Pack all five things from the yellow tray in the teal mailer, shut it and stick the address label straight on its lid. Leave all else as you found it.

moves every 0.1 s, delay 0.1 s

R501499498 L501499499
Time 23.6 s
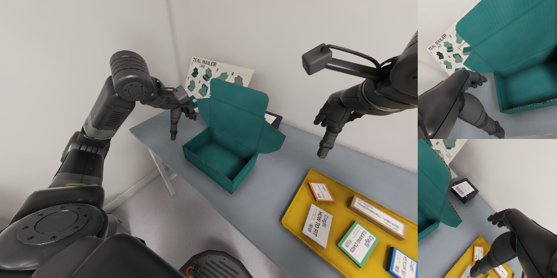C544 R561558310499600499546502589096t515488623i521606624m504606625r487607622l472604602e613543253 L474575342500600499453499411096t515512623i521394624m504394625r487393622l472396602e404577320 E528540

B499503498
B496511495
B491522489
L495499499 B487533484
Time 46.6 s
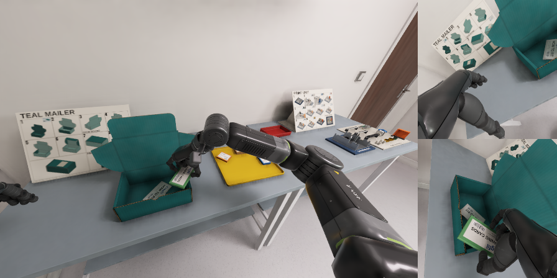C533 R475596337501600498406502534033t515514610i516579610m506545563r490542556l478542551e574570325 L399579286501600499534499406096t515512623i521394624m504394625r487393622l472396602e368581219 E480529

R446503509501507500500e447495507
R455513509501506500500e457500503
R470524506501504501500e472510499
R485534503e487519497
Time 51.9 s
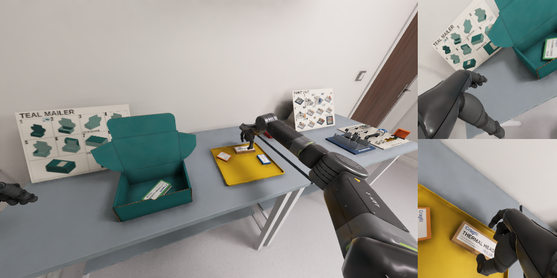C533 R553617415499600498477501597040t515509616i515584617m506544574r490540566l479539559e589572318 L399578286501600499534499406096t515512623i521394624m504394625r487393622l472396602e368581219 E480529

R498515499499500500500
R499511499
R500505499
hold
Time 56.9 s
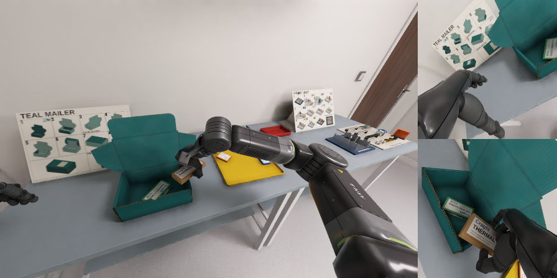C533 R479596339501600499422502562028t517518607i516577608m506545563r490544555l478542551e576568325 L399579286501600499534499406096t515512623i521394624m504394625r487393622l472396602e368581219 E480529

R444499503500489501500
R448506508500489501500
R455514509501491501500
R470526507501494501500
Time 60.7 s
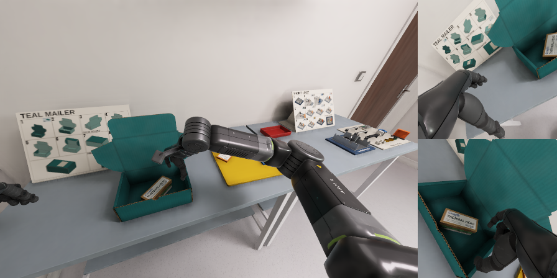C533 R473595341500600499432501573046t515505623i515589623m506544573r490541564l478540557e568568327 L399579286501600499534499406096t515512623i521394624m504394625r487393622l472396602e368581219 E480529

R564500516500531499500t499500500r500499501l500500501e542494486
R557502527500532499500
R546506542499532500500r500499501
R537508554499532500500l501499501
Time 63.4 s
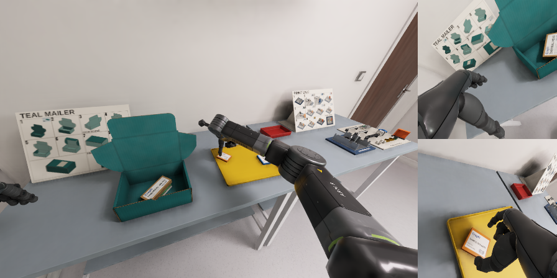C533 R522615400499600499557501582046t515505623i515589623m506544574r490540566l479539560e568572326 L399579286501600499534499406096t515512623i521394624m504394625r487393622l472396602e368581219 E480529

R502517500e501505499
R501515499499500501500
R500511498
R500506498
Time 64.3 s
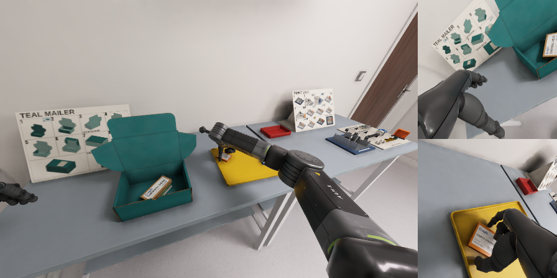C533 R522623400497600498557503582046t515505623i515589623m506544574r490540566l479539560e569575325 L399578286501600499534499406096t515512623i521394624m504394625r487393622l472396602e368581219 E480529

R501506499i500495492
R501506499t500505492i500496493
R501505500t500506492i500495493
R501504500i500497496
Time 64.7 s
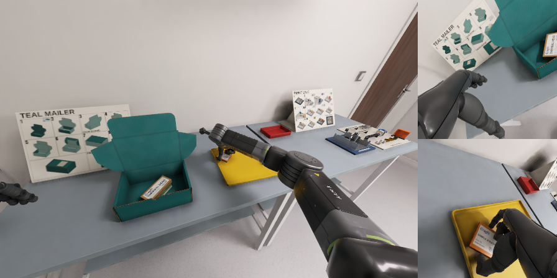C533 R522625400497600498557503582038t515510614i515582613m506544574r490540566l479539560e568576325 L399579286501600499534499406096t515512623i521394624m504394625r487393622l472396602e368581219 E480529

R501502499t500503502i500496502l500500499
Rt500506503i501491502m500500497r500500497l500500498
R501499499t500511502i501488500l501500497
R501500498i502488498m500500497r500500497
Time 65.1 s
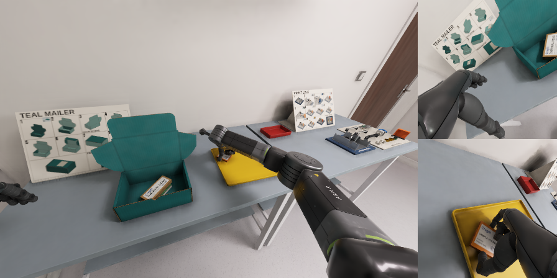C533 R522626400497600499557503582035t516513612i515581612m506544573r490540565l479539559e568577325 L399578286501600499534499406096t515512623i521394624m504394625r487393622l472396602e368581219 E480529

R500498498t500511498i502488496m500500497r500500497l501500497
R500495498m500500497
R501490499m500500497r500500497l500500498
R501484499i501489498m500500497r499500497l500500498
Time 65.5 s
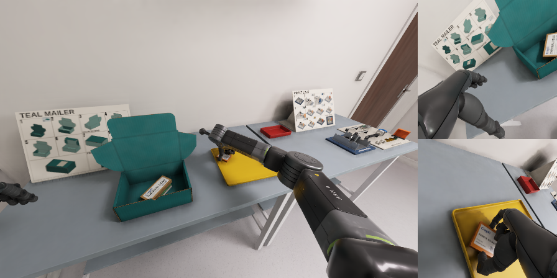C533 R522626399497600498557503582035t515512612i516580611m506544569r491540561l480539555e568576325 L399579286501600499534499406096t515512623i521394624m504394625r487393622l472396602e368581219 E480529

R501480499
R500477499m500500497r500501498l500501498
R500477499
R500480498
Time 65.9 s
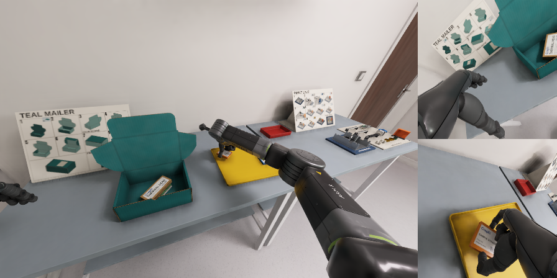C533 R522619399497600498557503582035t515512612i515580611m506544565r490540558l479539553e569574326 L399578285501600499534499406096t515512623i521394624m504394625r487393622l472396602e368581219 E480529

R501487499m500501498r499501499l500501499
hold
R501499499
Rr500502499l500501499
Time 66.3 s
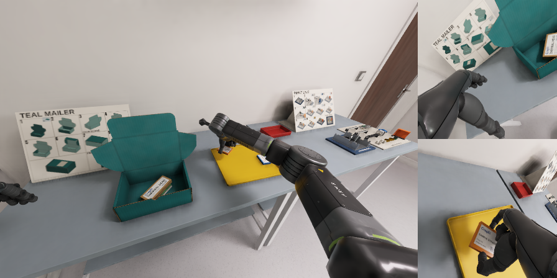C533 R522613399497600498557503582035t515512612i515580611m506545562r490541557l478541551e569571326 L399578285501600499534499406096t515512623i521394624m504394625r487393622l472396602e368581219 E480529

hold
R500493494500497500500
R499483484501491500500e516492497
R497473471501485500500e527488494
R497466460501479499500
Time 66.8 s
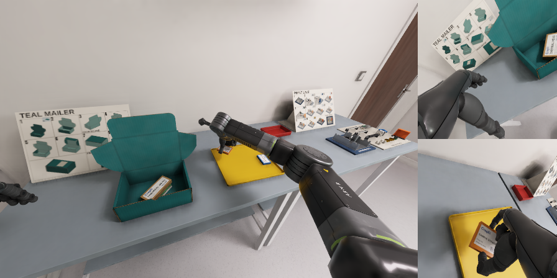C533 R521610395498600499551502586035t515512612i515580611m506545562r490543556l478542551e572571325 L399579285501600499534499406096t515512623i521394624m504394625r487393622l472396602e368581218 E480529

R495467454500474499500
R493473454500472500500
R486480454500471500500
R474487455499471500500
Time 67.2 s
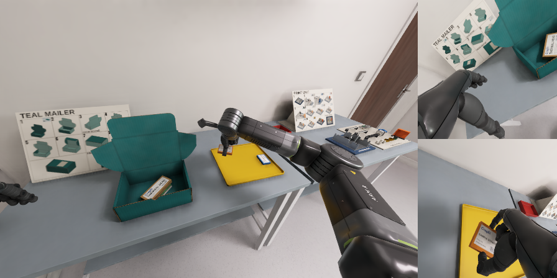C533 R519599380499600499522501597035t515512612i515580611m506545562r490543556l478542551e585567321 L399579286501600499534499406096t515512623i521394624m504394625r487393622l472396602e368581219 E480529

R463491456499472500500
R454494460499474500500e488498506
R450496462499475500500e481498509
R449499465499474500500e476500510
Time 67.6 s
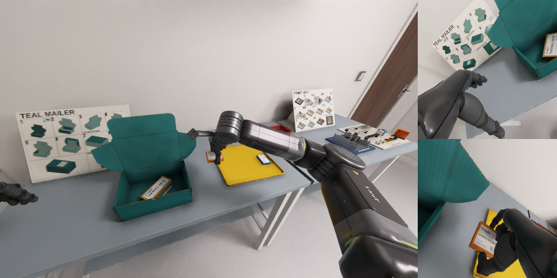C533 R502595360500600499480501598035t515512612i515580611m506545562r490543556l478542551e586566321 L398579286501600499534499406096t515512623i521394624m504394625r487393622l472396602e368581219 E480529

R448500467500473501500e473503510
R446500471500473501500e470502510
R444499475500472501500
R444499481500473500500
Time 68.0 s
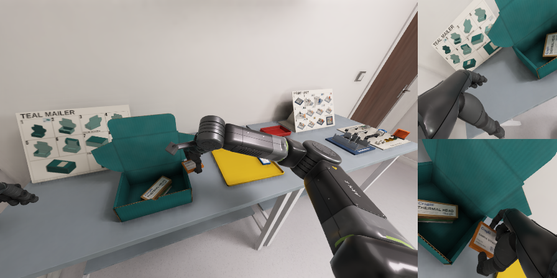C533 R481596347500600499445501584035t515512612i515580611m506545562r490543556l478542551e574567325 L398579286501600499534499406096t515512623i521394624m504394625r487393622l472396602e368581219 E480529

R443500487500473500500
R441501490500473501500
R448507492500476501500
R459518494500480501500
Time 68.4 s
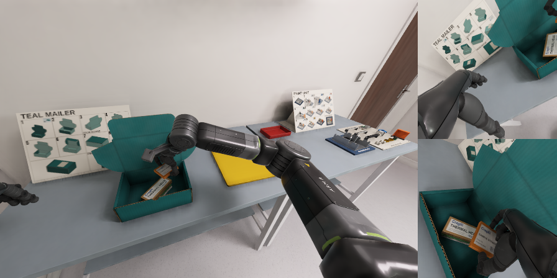C533 R457596342501600499418502557035t515512612i515580611m506545562r490543556l478542551e557567328 L399579286501600499534499406096t515512623i521394624m504394625r487393622l472396602e368581219 E480529

R476530496500487501500
R490539498e495519498
R499539500
R502531501
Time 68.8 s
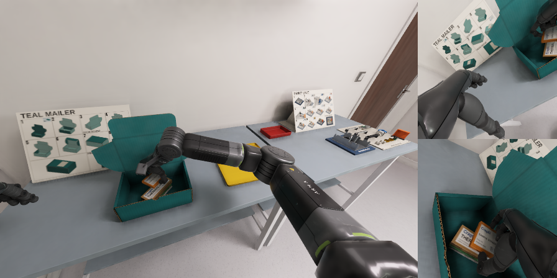C533 R448609340501600499410502544035t515512612i515580611m506545562r490543556l478542551e549573328 L399579286501600499534499406096t515512623i521394624m504394625r487393622l472396602e368581219 E480529

R502521500
R502516499
R502510499
hold
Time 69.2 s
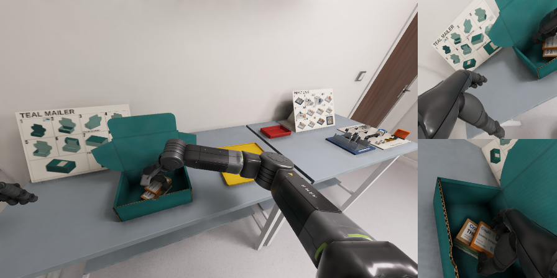C533 R448618340501600499410501544035t515512612i515580611m506545562r490543556l478542551e550578327 L399578285501600499534499406096t515512623i521394624m504394625r487393622l472396602e368581219 E480529

hold
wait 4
R502498500
hold
hold
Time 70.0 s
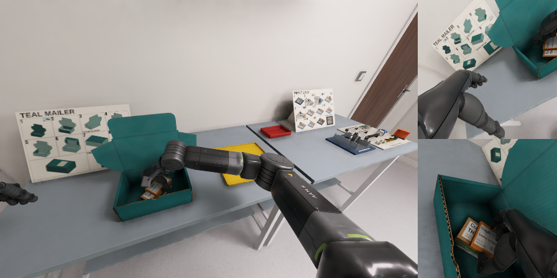C533 R449618340501600499410501544035t515512612i515580611m506545562r490543556l478542551e550579327 L399579286501600499534499406096t515512623i521394624m504394625r487393622l472396602e368581219 E480529

hold
R501497499t501506500i501494499
R501494499t499500500i500499500
R501490499t500499502i500501502
R501486499t500499503i500502503
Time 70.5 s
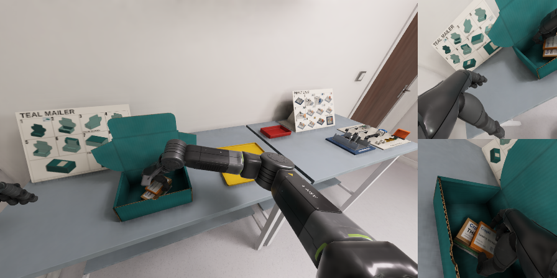C533 R449617340501600499410501544037t515511612i515581612m506545562r490543556l478542551e550578327 L399579286501600499534499406096t515512623i521394624m504394625r487393622l472396602e368581219 E480529

R501476499t500499503i500502504
R502464500500501500500t500498505i500502505
R509455500500504500500t500498503i500503505m500499503r500499502l500499502
R520456500500509500500i500502503m500498507r500499504l500499503e511475503
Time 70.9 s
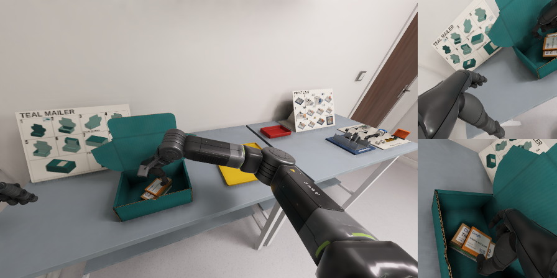C533 R449606340501600499411501545041t515509618i515584618m506545562r490543556l478542551e550574327 L399579286501600499534499406096t515512623i521394624m504394625r487393622l472396602e368581219 E480529

R538468501500518500500t500499500i500501501m500498508l501498506e527479502
R554483501500526500500m500500506r500499506l500499504
R563495500500530500500m500501505l500500503
R565497501500531500500r500499504l500500502
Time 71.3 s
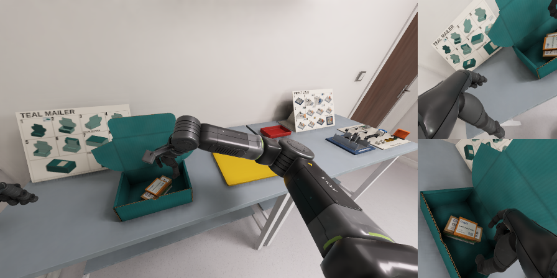C533 R465595341500600499426501567042t515507618i515586619m506543571r490541562l478540556e559567328 L399579286501600499534499406096t515512623i521394624m504394625r487393622l472396602e368581219 E480529

R565498501499531500500r500500502
R563499502499531499500r500500502l501500501
R562500506499531499500l501500501
R561501512500531499500e536496486
